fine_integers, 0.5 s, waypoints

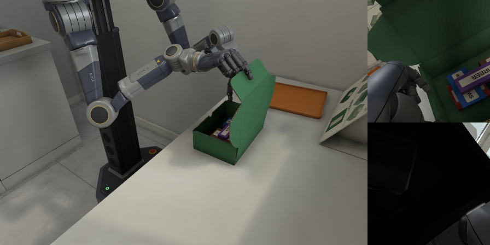R 581 -25 240, 83 2 -56, 56 1 83, 0, tips 15 42 123, 16 61 127, 6 45 63, -10 43 56, -22 41 51. L 512 100 89, 1 -21 -98, -100 -2 0, 32, tips 14 -14 124, 15 -78 126, 6 -43 74, -10 -40 66, -21 -39 60. Base. Camera 853 -662 565, -51 64 -57, 80 60 -4
58050,-2454,24035,16235,16566,8804,0,1474,4163,12288,1622,6067,12671,609,4503,6313,-985,4288,5592,-2156,4139,5087,51204,10005,8857,21318,-20904,2296,3158,1445,-1410,12437,1491,-7811,12580,650,-4326,7402,-984,-4016,6625,-2149,-3870,5987,0,0,0

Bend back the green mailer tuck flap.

56916,-2471,19228,16320,16632,8679,2304,1459,2152,12452,1421,7774,12345,612,4301,7707,-983,4067,6223,-2162,3924,5600,51146,10064,8086,21327,-20882,2230,3165,1249,-1503,12438,1491,-8011,12580,648,-4299,7362,-990,-4020,6634,-2129,-3865,5984,3,0,1
